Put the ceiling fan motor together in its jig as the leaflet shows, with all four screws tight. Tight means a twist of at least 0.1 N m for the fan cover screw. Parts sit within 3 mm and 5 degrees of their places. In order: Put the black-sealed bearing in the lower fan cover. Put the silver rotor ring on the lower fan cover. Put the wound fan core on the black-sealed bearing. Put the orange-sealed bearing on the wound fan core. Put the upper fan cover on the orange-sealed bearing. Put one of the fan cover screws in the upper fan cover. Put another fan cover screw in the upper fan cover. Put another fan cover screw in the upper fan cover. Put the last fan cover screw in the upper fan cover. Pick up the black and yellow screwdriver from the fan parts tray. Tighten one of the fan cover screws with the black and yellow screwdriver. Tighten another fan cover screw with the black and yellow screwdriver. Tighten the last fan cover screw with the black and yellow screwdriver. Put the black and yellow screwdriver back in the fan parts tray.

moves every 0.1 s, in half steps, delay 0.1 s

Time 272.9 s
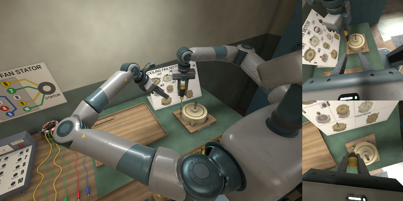C540 R542649441500600501600500506029e626593450 L514629419559576528543500410046e427601333

R501504499500398500500
R501510499501442499500
R501510499501512499500
R501504499500574500500e500496500
R503504500501616501500
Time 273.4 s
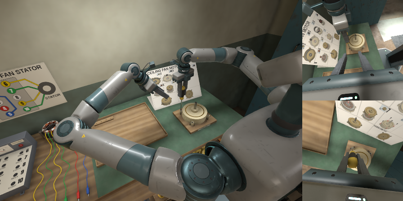C540 R542650441500600501586499551029e625596451 L514629419559576528543500410046e427601333

R503504500501632501500
R503504500501634501500
R503504500500634500500
R503504500500634500500e499490499
R501504499501636501500
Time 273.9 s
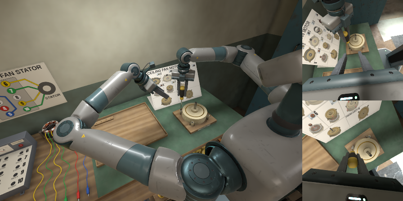C540 R542650441501600500591499459029e625593450 L514629419559576528543500410046e427601333

R503504497503636500500
R503504497503634500500
R504504499501634501500
R503504500500634500500e504490499
R503504500500636500500
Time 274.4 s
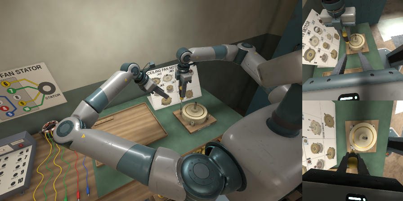C540 R542650441501600500516500401029e625591450 L513629419559576528543500410046e427601333

R501504499500636500500
R503504497501636499500
R503504497501634499500e503482497
R503504497500634500500
R501504499500634500500
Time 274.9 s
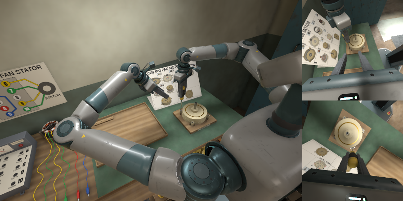C540 R542650441501600499426500433029e626587450 L514629419559576528543500410046e427601333

R501504499500636500500
R501504499500634500500
R501504499500634500500
R501504499500634500500
R501504499500636500500
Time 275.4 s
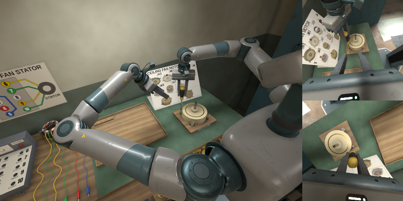C540 R542650441499600499403500525029e627583449 L514629419559576528543500410046e427601333

R501504499500628500500e499480496
R501504499500592500500
hold
hold
hold
